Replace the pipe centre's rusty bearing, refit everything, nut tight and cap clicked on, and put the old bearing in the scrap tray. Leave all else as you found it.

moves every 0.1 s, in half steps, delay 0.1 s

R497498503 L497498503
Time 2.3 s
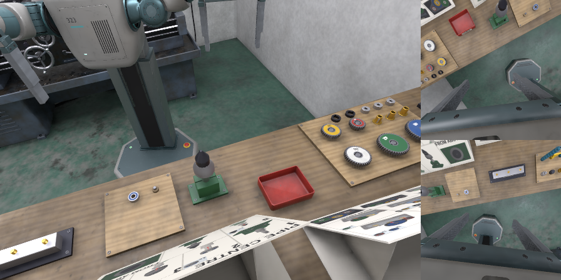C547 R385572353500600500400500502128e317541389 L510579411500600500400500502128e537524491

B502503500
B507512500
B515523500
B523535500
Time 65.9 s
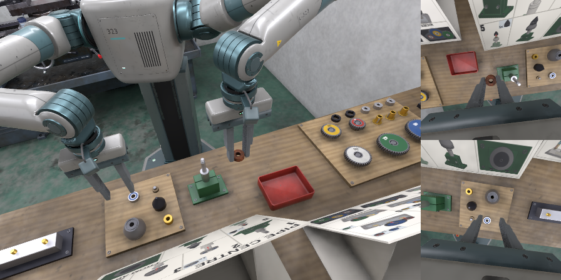C547 R431633330500600499405500468050e349563354 L512617342499600500405499469030e569528402

R495576545 L633578498e556572541
R497550524 L620592498e547574530
R499528511 L603602498
L572594499
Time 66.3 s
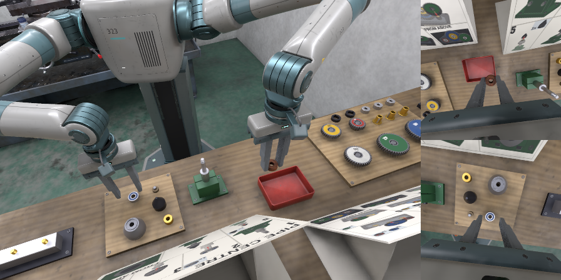C547 R430646338500600500405500467050e347571354 L532629342499600500405499470030e579539410

R498504504 L541578500499502499500
L518548502
hold
hold
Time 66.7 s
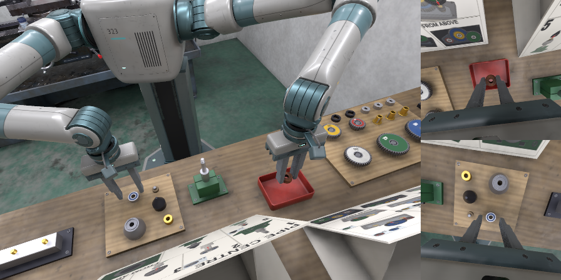C547 R430648338500600501405500467050e347572354 L542642341500600500404500471030e582546411

L499500501
R499498501
hold
hold
hold
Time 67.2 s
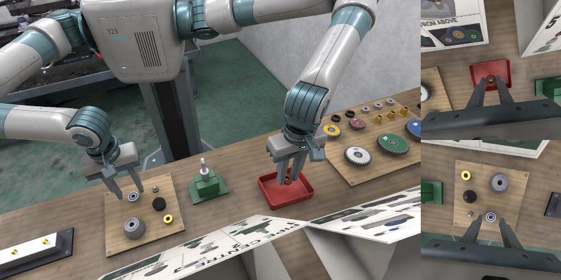C547 R430648338500600501405500467050e347572354 L542644341500600500404500471030e582546411

R500512500 L499512501
R503524497497500500500 L499530501e490500480
R503534497 L499550501e484498471
R503534497 L499560501e483500467
R500524500 L499556501e483504467
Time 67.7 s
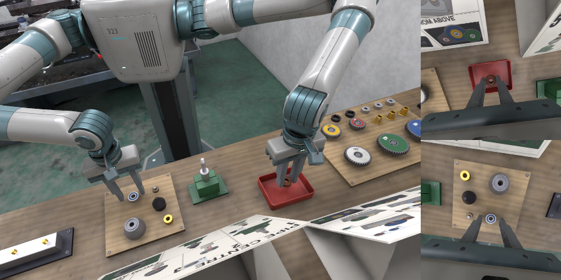C547 R431651338500600500405500467050e348573354 L542647341500600500404500471030e582546409

L500544503500500500500e486502472
L498528504e489498483
L498514504e493498490
R499498501
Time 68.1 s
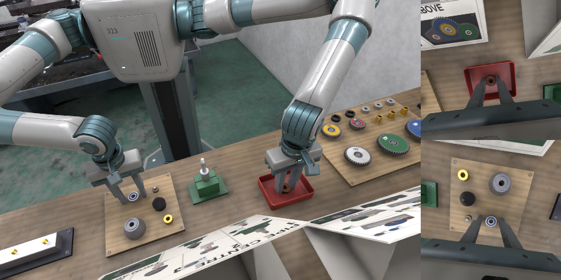C547 R431654338500600500405500467050e348575354 L542655341500600500404500471030e580546406

R499498501500500500460
R500498500500500500460
R499498501500500500465
hold
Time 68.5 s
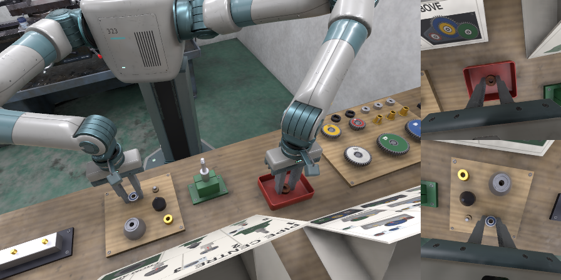C547 R431654338500600500405500467031e348575354 L542655341500600500404500471030e579546405

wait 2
R499490501
R499474501
R499452501
R499432501e503456500
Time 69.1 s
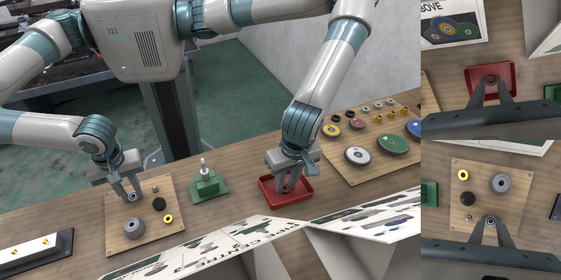C547 R431654338500600500405500467030e348575354 L542655341500600500404500471030e579546405

R499426501
R499434501
R497454503
hold
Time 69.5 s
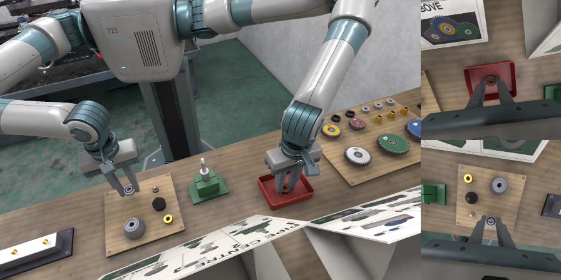C547 R431643338500600499405500467030e348568354 L542655341500600500404500471030e579546405

hold
R499494501
hold
hold
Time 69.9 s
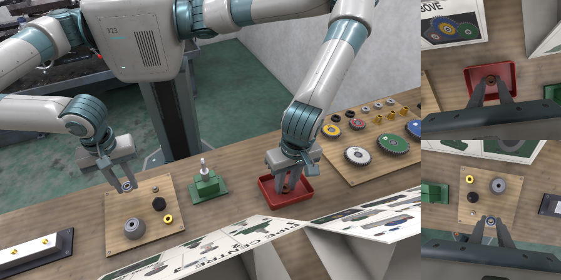C547 R431640338500600500405500467030e347566354 L542655341500600500404500471030e579546405

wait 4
R500500500
hold
hold
R499498501
hold
hold
L499498501
hold
hold
hold
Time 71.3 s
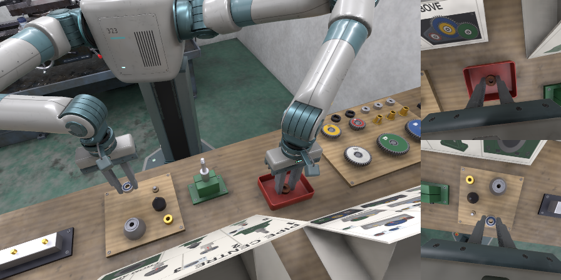C547 R431640337500600500405500467030e348566354 L542655341500600500404500471030e579546405

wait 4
R508482503 L497498503500500500515
R521464505 L497500503500500500513
R549442509
R574430513 L500496503
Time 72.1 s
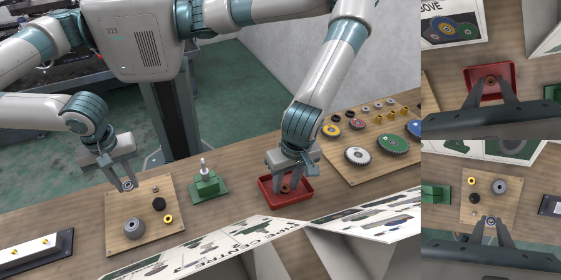C547 R433637338500600500405500468030e349565354 L542656341500600500404500471043e579546405

R599424513 L500476503
R613424514501500499500 L500448503
R621426517 L501410510
R625430521 L505378517
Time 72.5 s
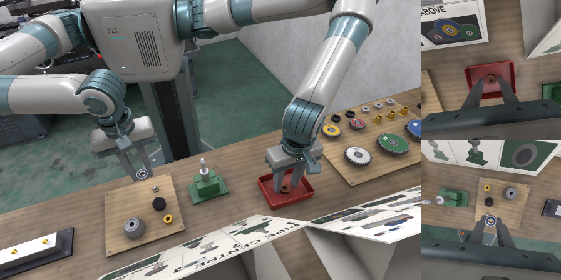C547 R445628339500600500405500467030e361559353 L542653341500600500404500471043e580545406

R628434521 L510358526
R631438522 L516352532
R631444519 L517352533e516472562
R624454517 L517358533e513476556
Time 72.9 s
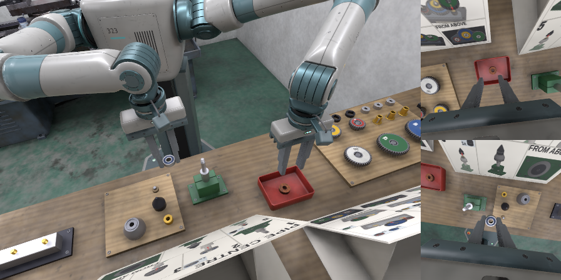C547 R465618341500600501405500468030e380554354 L544634344500600499404500471043e582539415

R606470515499502499500 L514378528
R580488511 L510406523
R549510509 L505440517
R524526505 L501468510
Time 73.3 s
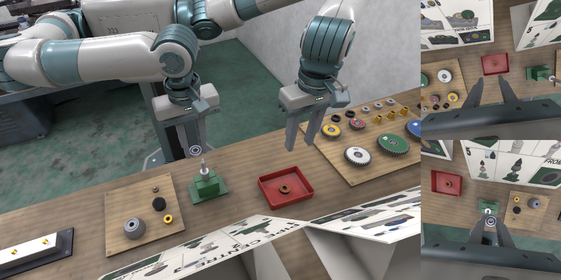C547 R482612343500600501405500468030e398551358 L547615348500600499404499471043e584536424

R508528503
R501518501
hold
hold
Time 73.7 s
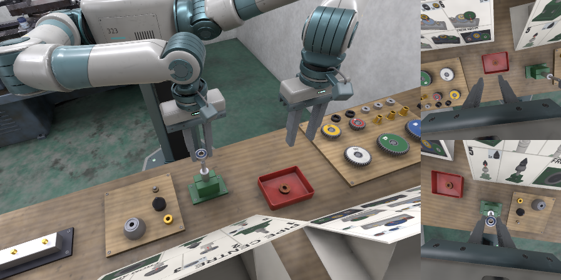C547 R486616344500600500405501468030e401553359 L547611349500600500404500471043e584535425

hold
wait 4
R497500503
R497504503499500501500
R496508504
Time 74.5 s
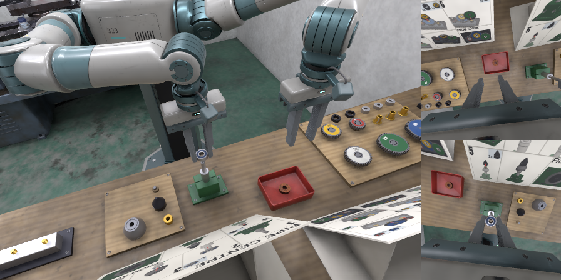C547 R486616344501600500405501468030e401553359 L547611349500600500404500471043e584535425

R496510504
R497512503
R497514503
R497514503
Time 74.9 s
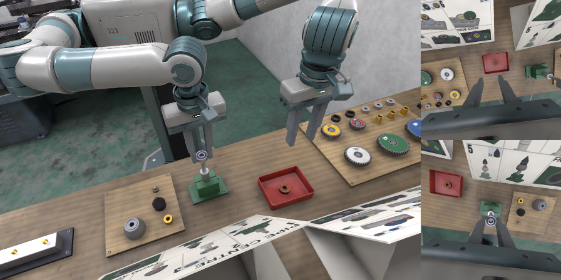C547 R486618344500600500405500468030e401554359 L547611349500600500404500471043e584535425

R497514503
R499514501
R499514501
R499514501
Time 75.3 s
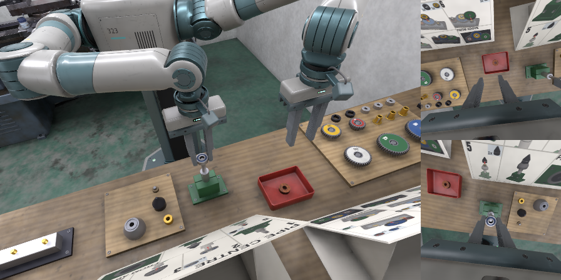C547 R485621344500600500405500468030e401555358 L547611349500600500404500471043e584535425

R497514503
R497514503
R497514503
R497514503
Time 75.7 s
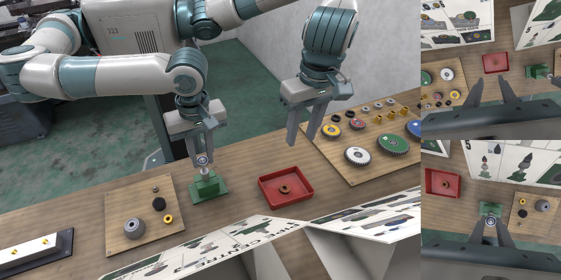C547 R486623344500600500405500468030e401557358 L547611349500600500404500471043e584535425

R497514503
R497514503
R497514503
R497514503
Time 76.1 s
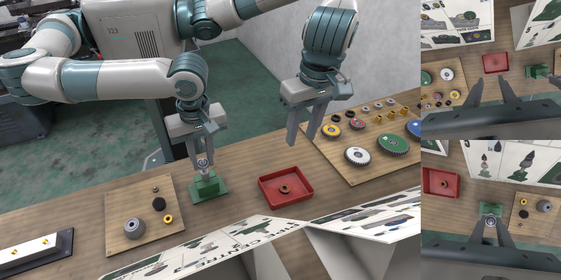C547 R486626344500600500405500468030e401558358 L547611349500600500404500471043e584535425

R497514503
R497514503
R497514503
R498514504
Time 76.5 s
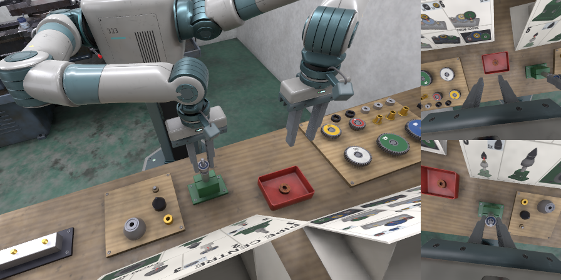C547 R486628344500600500405500468030e401560357 L547611349500600500404500471043e584535425

R498514504
R498514504
R497512503
R497508503
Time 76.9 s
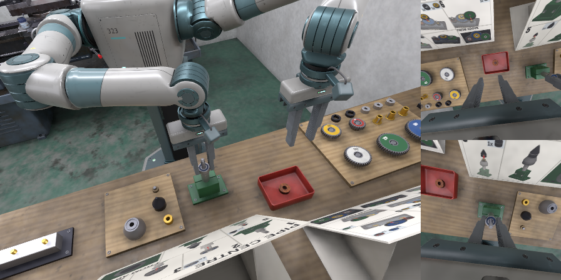C547 R486631344500600500405500468030e401561357 L547611349500600500404500471043e584535425

hold
hold
hold
R497498503500500500515
hold
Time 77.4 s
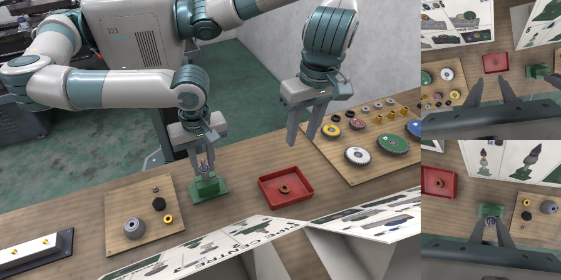C547 R486632344500600500405500468030e401562357 L547611349500600500404500471043e584535425

hold
hold
hold
R499484501
R497462503
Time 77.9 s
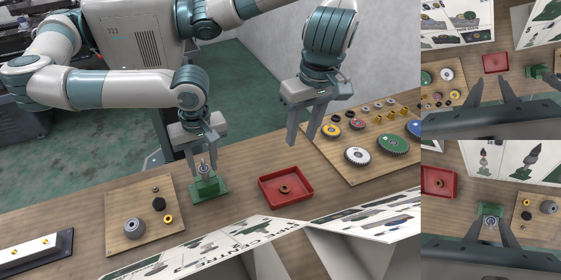C547 R486632344500600500405500468045e401562357 L547611349500600500404500471043e584535425

R497430503
R497400503
R487396495
R471410483500500500533
